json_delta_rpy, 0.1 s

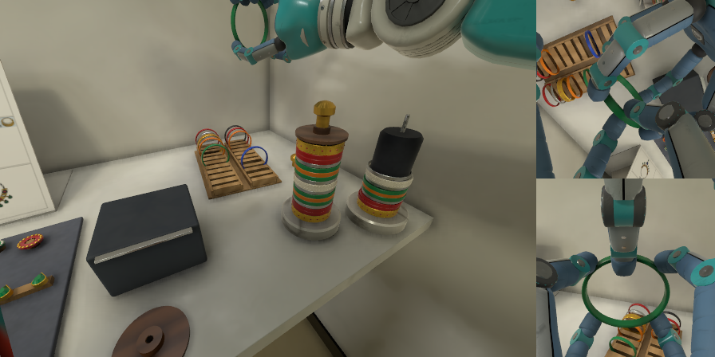R 447 279 1097, 17 99 1, 70 -11 -71, 63, tips 0 -37 123, 38 0 124, 0 39 124, -39 0 124. L 447 284 1132, 0 0 -100, -16 -99 0, 2, tips 0 7 123, 80 0 119, 0 -8 124, -80 0 119. Base. Head 34 31. Camera 151 51 1064, 70 48 -52, 56 -83 0

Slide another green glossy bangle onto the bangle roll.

{"right": {"grip": 0.38}, "left": {"grip": 0.00}}
